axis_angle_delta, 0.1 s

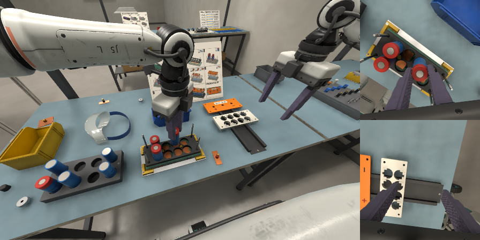R 379 -443 150, 0 0 -100, -100 0 0, 92. L 402 -80 105, 2 1 -100, 70 -71 0, 31. Base. Camera 148 -23 426, 68 -20 -71, -28 -96 0

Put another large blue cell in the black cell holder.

right position: 0.0 0.0 0.0
left position: 0.0 -0.1 -0.6; rotation: 0.37 -0.93 -0.06 0.2; gripper: 2.2
base: 0.0 0.0 0.0
